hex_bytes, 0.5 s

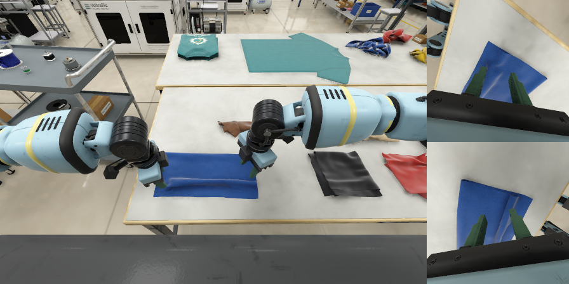R 113 474 265, -5 100 -3, 44 -1 -90, 44. L -164 480 234, 6 100 5, -31 -3 95, 44. Base. Head 0 52. Camera 1361, 0 79 62, 100 0 0

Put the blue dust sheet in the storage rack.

6DB5557E17A47E13F599663C6CC8027627D53749A0800800800800800
